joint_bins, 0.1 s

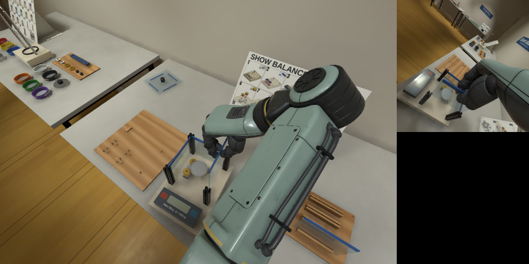R joints -13 24 87 43 -110 -85, 531 242 256, 1 6 -100, -40 91 5, 0, tips 19 46 148, 31 62 150, 8 63 149, -14 52 67. Torso joints 786. Base. Camera 347 68 661, 34 50 -79, 80 -60 -3

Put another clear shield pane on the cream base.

128 127 129 129 129 127 0 128 128 128 128 128 128 128 128 128 128 128 128 128 128 128 128
